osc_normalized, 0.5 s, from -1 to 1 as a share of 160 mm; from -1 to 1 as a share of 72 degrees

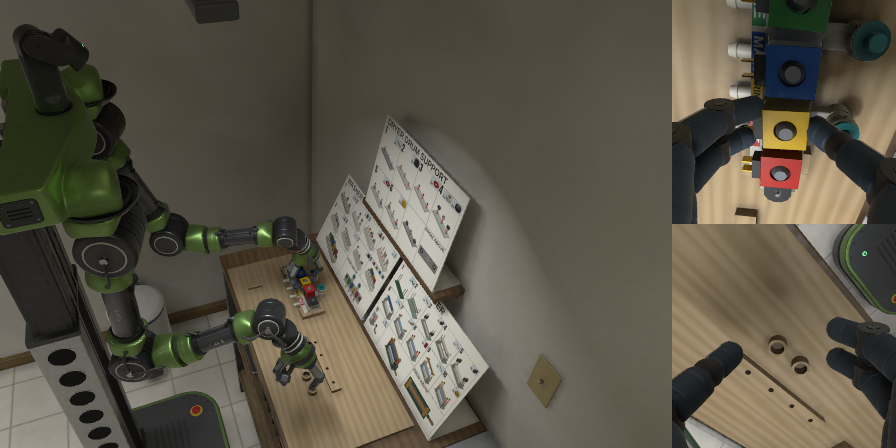R 422 -350 154, 0 0 -100, -77 63 0, 57, tips 0 -37 145, 12 37 146, -12 37 147. L 582 48 84, -4 0 -100, 100 -1 -4, 29, tips 0 22 145, 12 -21 146, -12 -26 147. Base. Camera 172 -1090 1353, 31 70 -65, 92 -38 4

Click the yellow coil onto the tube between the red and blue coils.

[-0.002, 0.000, 0.001, 0.000, 0.000, 0.000, 0.10, 0.000, 0.000, 0.000, 0.000, 0.000, 0.000, 0.000, 0.000, 0.000, 0.001, 0.001, -0.019, 0.000, 0.000, 0.000, 0.45, 0.000, 0.097, 0.022, 0.000, -0.062, 0.012, 0.000, -0.096, 0.019, 0.000, 0.000, 0.000]
